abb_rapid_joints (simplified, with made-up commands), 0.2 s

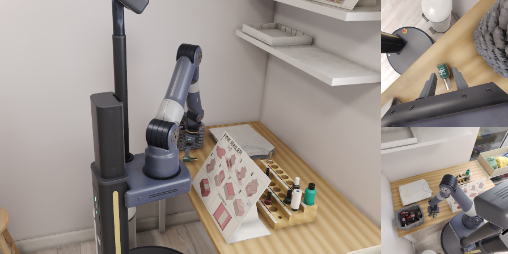R joints -41 48 107 17 28 58, 310 254 54, -12 7 -99, 54 84 0, 40. Torso joints 534. Base. Camera -482 -1271 1034, 42 80 -44, 89 -45 4
MoveAbsJ [-40.6,48.4,107.3,16.7,27.7,58.5], v10, fine, tool0;
g_MoveTo 40.5;
Set_torso [534.4];
Set_base [0.0,0.0,0.0];

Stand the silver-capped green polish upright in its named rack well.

MoveAbsJ [-37.3,48.0,106.1,22.4,32.1,50.6], v150, fine, tool0;
Set_base [0.1,0.0,0.0];
